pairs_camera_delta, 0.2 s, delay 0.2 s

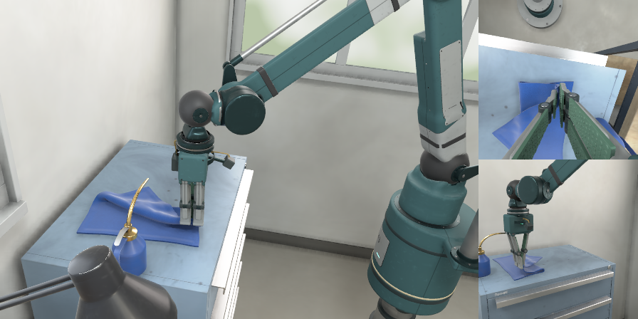R -123 149 1057, -9 87 48, -1 48 -87, 5. Camera 718, 9 -87 -48

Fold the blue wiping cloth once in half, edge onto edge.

position x=+1 y=+29 z=+2 rotation rx=-0.4 ry=+2.7 rz=+1.3 grip=-1
